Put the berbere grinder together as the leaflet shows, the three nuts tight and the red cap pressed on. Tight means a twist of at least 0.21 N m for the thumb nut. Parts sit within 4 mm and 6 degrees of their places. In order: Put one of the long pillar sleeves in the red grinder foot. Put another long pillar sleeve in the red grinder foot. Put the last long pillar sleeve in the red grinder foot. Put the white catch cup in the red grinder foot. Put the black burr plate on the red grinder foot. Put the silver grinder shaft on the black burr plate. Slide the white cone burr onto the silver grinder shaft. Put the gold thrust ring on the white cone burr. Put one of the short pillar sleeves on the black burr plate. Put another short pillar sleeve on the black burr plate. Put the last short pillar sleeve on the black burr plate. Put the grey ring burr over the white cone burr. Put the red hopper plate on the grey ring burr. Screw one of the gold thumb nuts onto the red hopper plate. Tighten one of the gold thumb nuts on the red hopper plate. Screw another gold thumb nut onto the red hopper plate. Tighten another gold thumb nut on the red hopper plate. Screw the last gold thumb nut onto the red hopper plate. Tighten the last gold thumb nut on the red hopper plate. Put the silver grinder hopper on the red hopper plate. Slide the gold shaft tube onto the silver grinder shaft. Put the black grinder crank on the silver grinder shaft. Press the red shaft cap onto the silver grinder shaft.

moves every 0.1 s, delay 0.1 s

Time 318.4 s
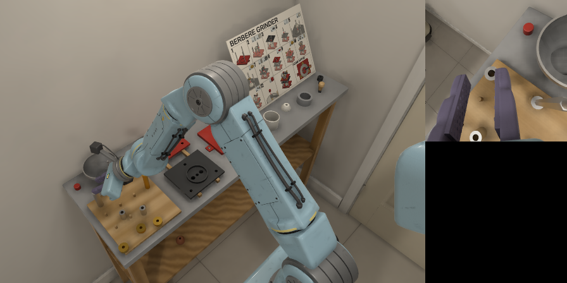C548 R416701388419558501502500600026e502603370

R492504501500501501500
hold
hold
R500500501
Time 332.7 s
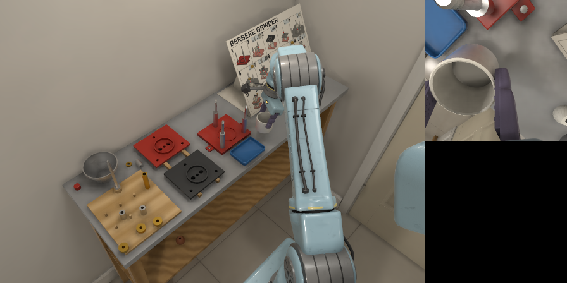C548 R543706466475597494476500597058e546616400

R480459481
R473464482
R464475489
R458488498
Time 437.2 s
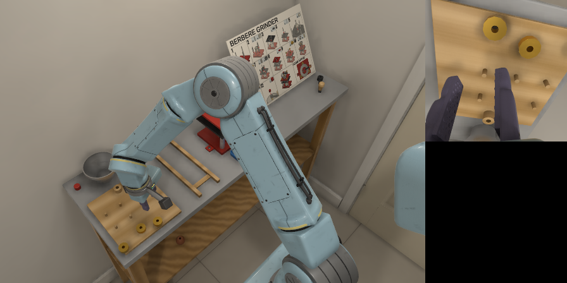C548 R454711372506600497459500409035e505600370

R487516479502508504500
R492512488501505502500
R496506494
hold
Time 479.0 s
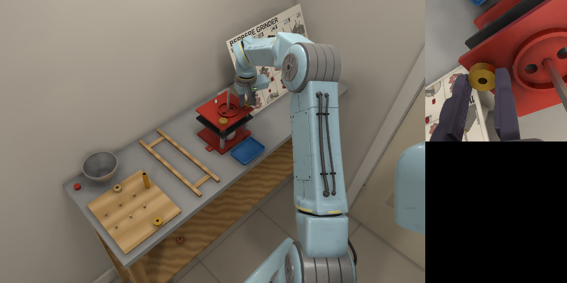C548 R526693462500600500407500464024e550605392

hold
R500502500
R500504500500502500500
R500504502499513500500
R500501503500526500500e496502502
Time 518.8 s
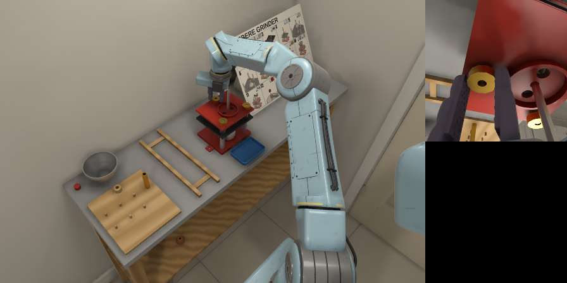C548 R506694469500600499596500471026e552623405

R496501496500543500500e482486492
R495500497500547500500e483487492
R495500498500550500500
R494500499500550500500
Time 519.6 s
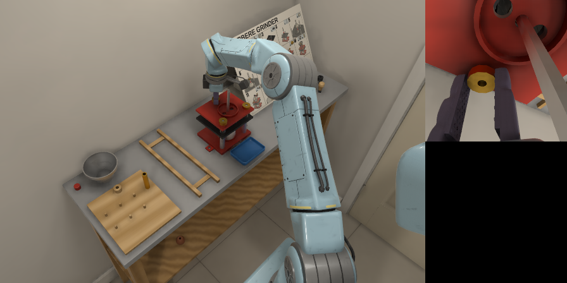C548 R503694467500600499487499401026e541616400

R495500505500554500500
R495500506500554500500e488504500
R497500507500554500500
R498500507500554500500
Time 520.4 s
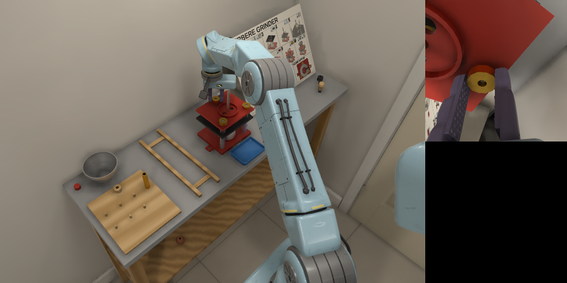C548 R500694470500600499401500512026e529618398

hold
hold
R501500501500500500515
R501500501500500500508
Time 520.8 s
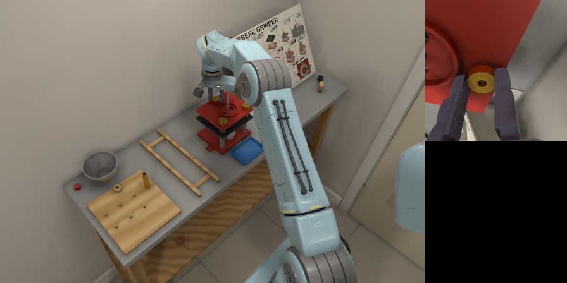C548 R500694471500600499403500525026e529618398

hold
hold
R501500500500498500500
R499500499500486500500
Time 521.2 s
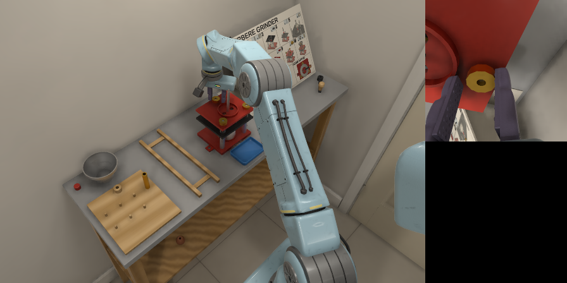C548 R500694471500600499403500525034e529619398

R498499497500471500500
R498499494500457500500
R500499493500448500500
R503500493500445500500e516495501
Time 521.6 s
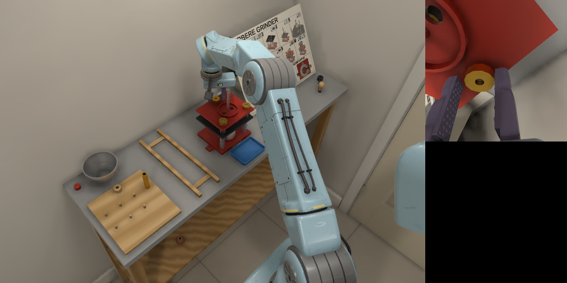C548 R499694469500600499403500475034e531618399

R504500493500446500500e517496501
R505499495501446500500e517497501
R506500496500446500500
R507500497500446500500
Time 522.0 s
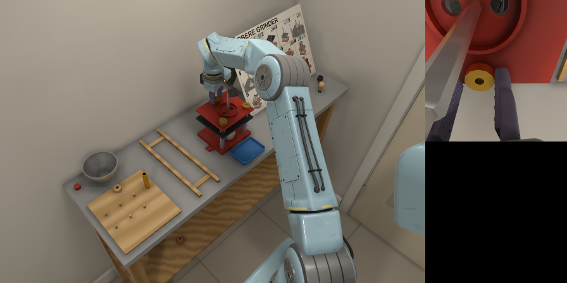C548 R501694467500600500452500412034e537616399

R507500499500447500500
R507500500500449500500
R507501502500450500500
R507500503500450500500
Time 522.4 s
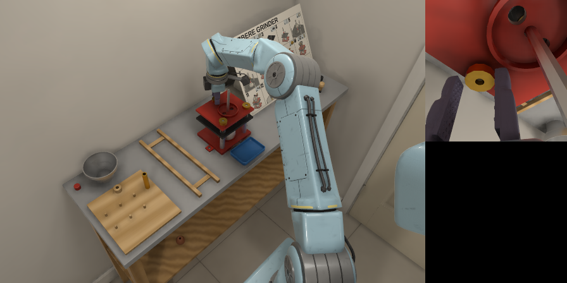C548 R505694466500600499539499408034e544617400

R506500504500451500500e515509507
R505500505500452500500e522516511
R503501506500457500500e517516510
R500501505500464500465e506512507
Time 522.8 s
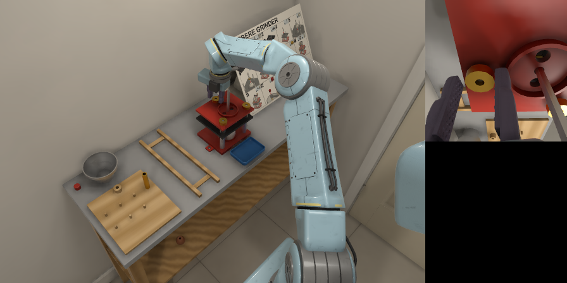C548 R507694468500600500586499450034e550620403

R498501503500478500500e500506503
R500501501500492500500
hold
hold
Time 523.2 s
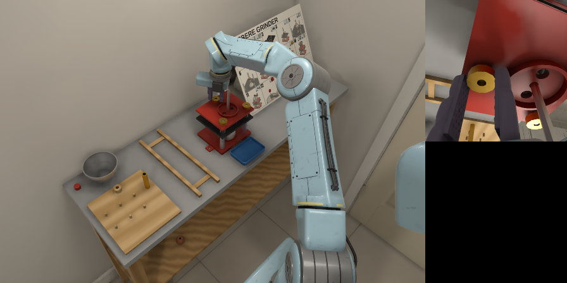C548 R506694469500600500597499475027e552623405

hold
R500500500499502500500
R499500499500514501500
R498500497500528500500
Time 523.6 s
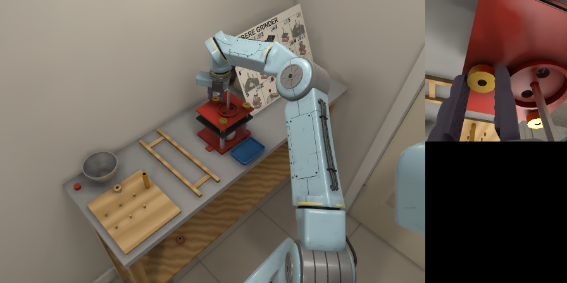C548 R506694469500600499596499471026e552624405

R497501497500539500500e486488493
R496500496500546500500e481485491
R495500497500549500500e485489493
R495500498500550500500
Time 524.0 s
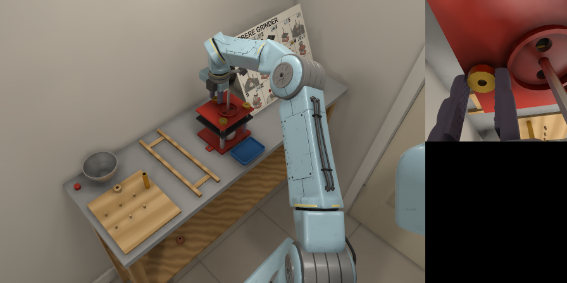C548 R505694467500600499562499421026e547619402

R494500499500550500500
R494500500500550500500
R494500501500552500500
R494500503500553500500
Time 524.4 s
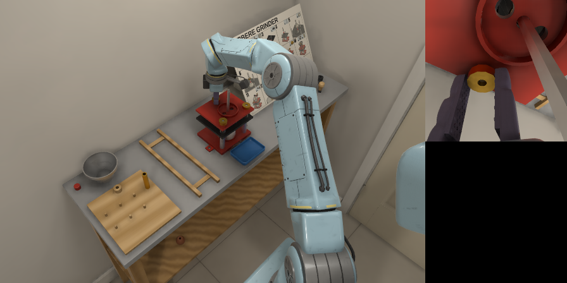C548 R503694467500600499490499400026e542617400

R494500504500554500500
R495500505500555500500
R496500506500554500500e488504500
R497500507500553500500e489506501
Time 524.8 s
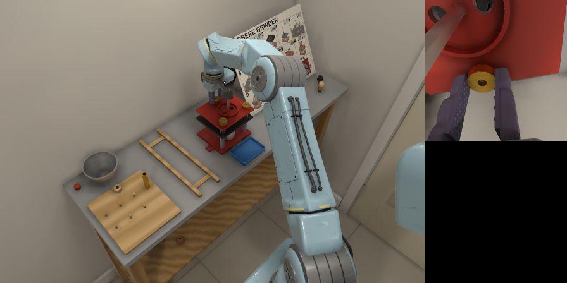C548 R500694468500600499420499440026e535616399

R499500507500553500500e488505500
R500500507500548500500e489504500
R501500506500540500500e491504501
R501500504500524500500e495503501
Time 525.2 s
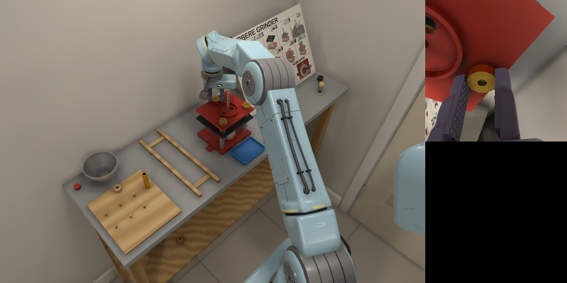C548 R500694470500600499401500511026e530618399

R501500502500509500500
hold
hold
R501500501500499500514
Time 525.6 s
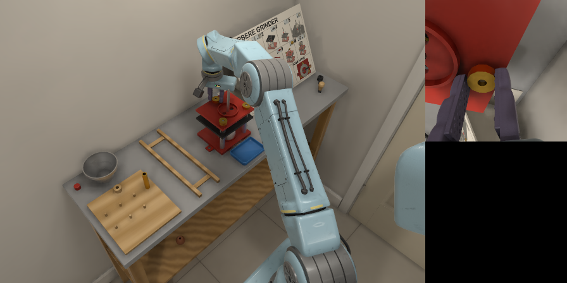C548 R500694471500600499403500526026e529619399

R501500501500499500508
hold
hold
R500500499500494499500
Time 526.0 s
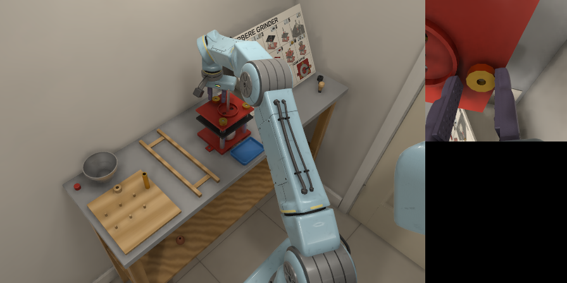C548 R500694471500600499403500525034e529619399

R499499498500481499500
R498499496500466500500
R499500494500452500500
R501500493500446500500
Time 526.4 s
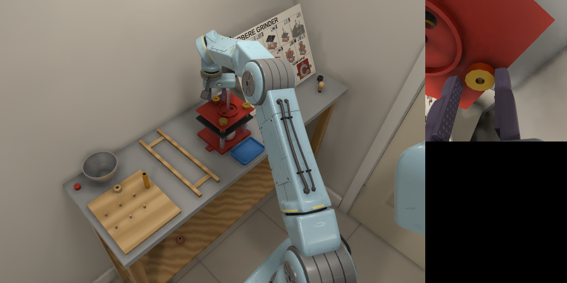C548 R499694470500600499401500488034e530618399

R503499493500445500500
R505499494500446500500
R506500495500446500500e518498502
R507500496500446500500e519499503
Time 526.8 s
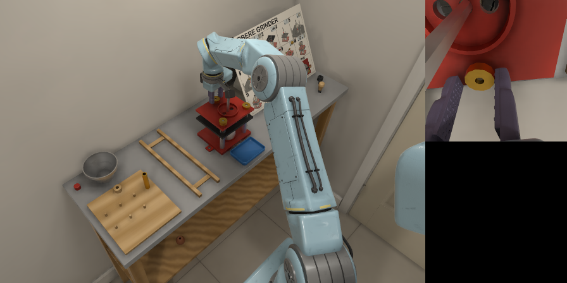C548 R501694467500600500442500419034e536616399

R508501498500446500500
R507500499500447500500
R507500501500450500500
R507500502500450500500
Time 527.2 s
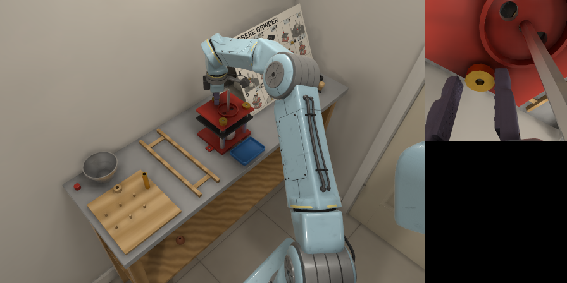C548 R504694466500600500519500402034e543616400

R506500504500451500500
R505500504500450500500e518512508
R504501505500453500500e522518511
R503501506500459500500e513516510
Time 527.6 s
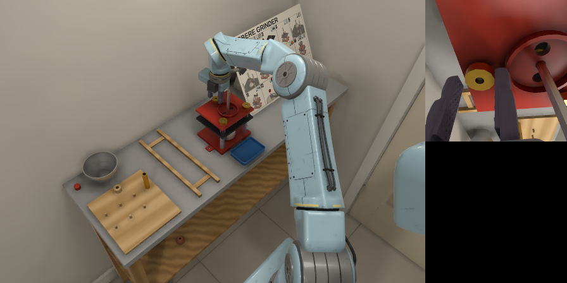C548 R506694467500600500581500441034e549619402

R499501505499469500465
R499501502499484500500
hold
R500500500
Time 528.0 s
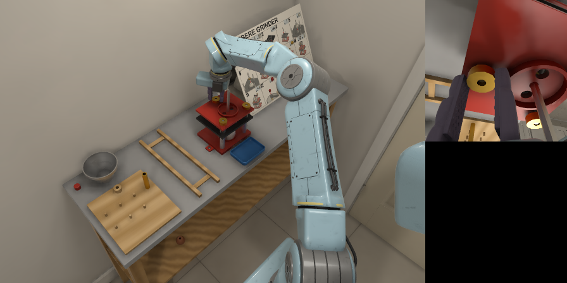C548 R506694469500600499597499475027e552624405

hold
hold
R500500499500506500500
R499500498500519500500
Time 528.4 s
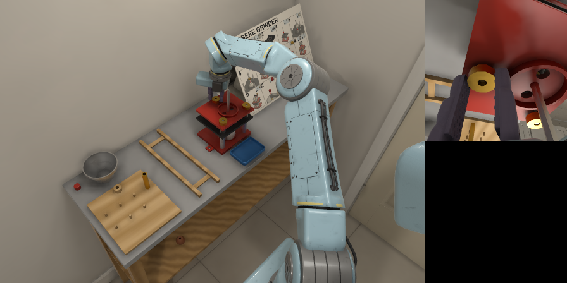C548 R506694469500600499596499474026e552624405

R498500497500532500500
R496500496500543500500e484486492
R495500496501548500500e480483490
R495500497501550500500
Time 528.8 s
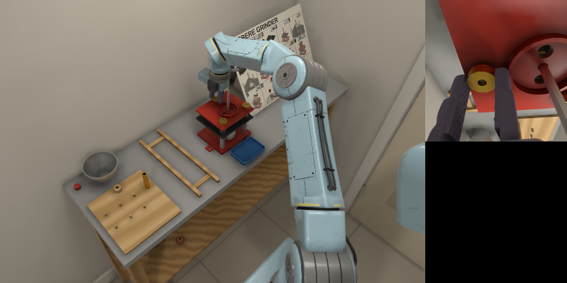C548 R505694468500600499570499428026e549621403

R494500498500549500500
R494500500500550500500
R493500501500551500500
R494500502500551500500
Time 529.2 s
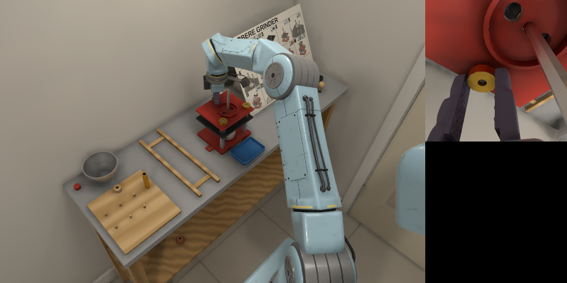C548 R503694466500600499492499400026e541617400

R494500503500552500500
R494500504500553500500
R495500505500552500500e488503500
R496500506500554500500e489505501
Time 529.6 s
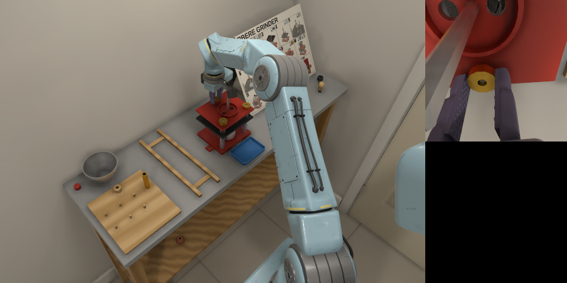C548 R501694467500600499429499429026e536616399

R498500507500553500500
R499500507500552500500
R500500506500545500500
R501500505500535500500
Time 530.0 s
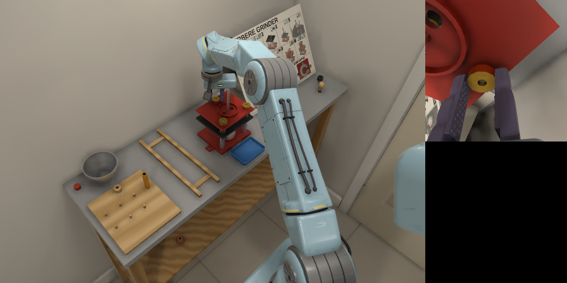C548 R500694470500600500400500501026e531618399

R501500503500519500500
hold
hold
R501500501500500500515
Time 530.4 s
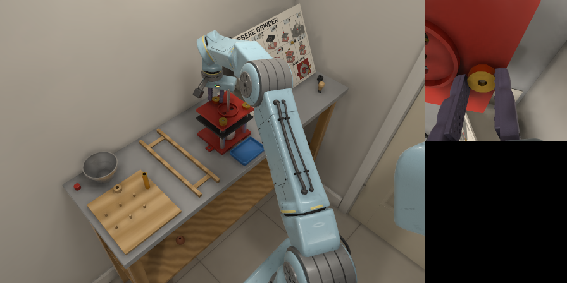C548 R500694471500600500403500525026e529618398

R501500501500500500508
hold
R501500500
hold
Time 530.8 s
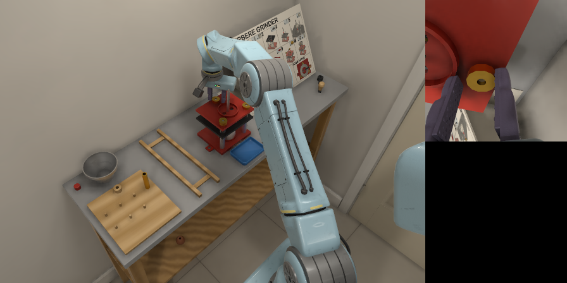C548 R500694471500600500403500526034e529619398

R500500499500490499500
R498499498500475499500
R498499495500461500500
R500499493500450500500
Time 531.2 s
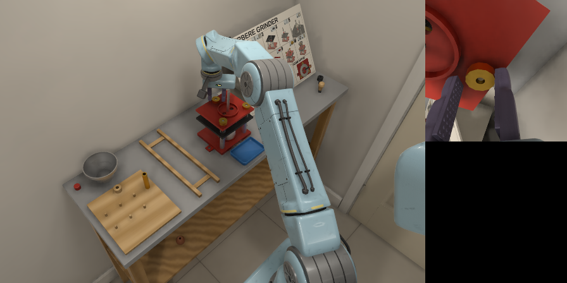C548 R499694470500600500400500501034e529619399

R502500493500445500500
R503500493500445500500e517496502
R505500494500445500500
R507499496500446500500
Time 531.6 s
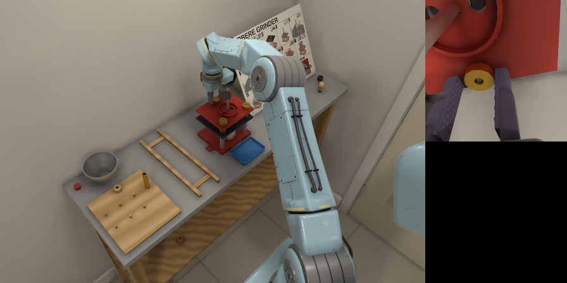C548 R500694467500600500431500428034e535616399

R507500497500446500500
R507500498500448500500
R507500499500449500500
R507500501500449500500
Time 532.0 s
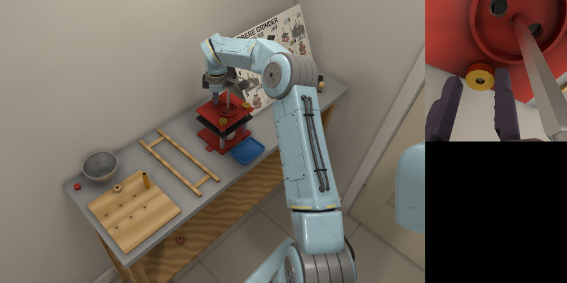C548 R503694466500600500505500400034e542616400

R507500503500451500500
R506500504500451500500e516510507
R504500505500450500500e524518512
R504501506500454500500e521520512
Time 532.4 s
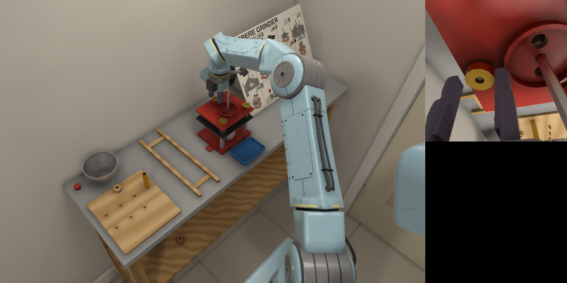C548 R506694467500600500573500431034e547618401

R502501506500461500465e512516508
R499501503500473500500e504510505
R500501502500488500500
hold
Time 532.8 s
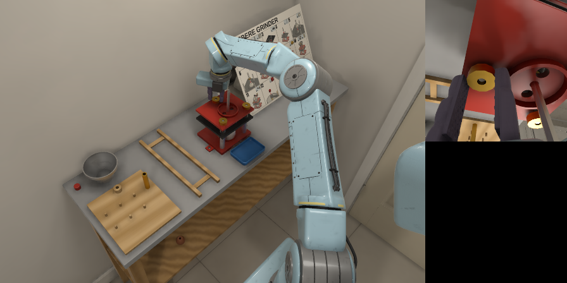C548 R506694469500600500597500475027e554625405

R500501500
hold
hold
R500501499499510500500
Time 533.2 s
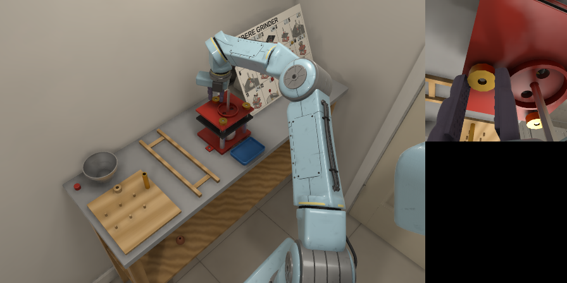C548 R506694469500600500597500475026e553625405

R499501498499524500500
R497501496500536500500e491490495
R496501496500545500500e480481490
R495501497500548500500e477482490
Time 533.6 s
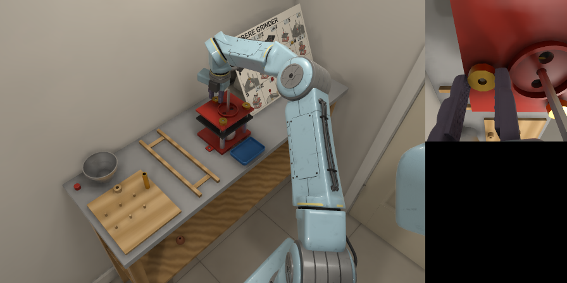C548 R506694468500600499579500439026e552623404

R495501497500550499500e482489493
R494501499500549499500
R494501500500550500500
R494501501500551500500
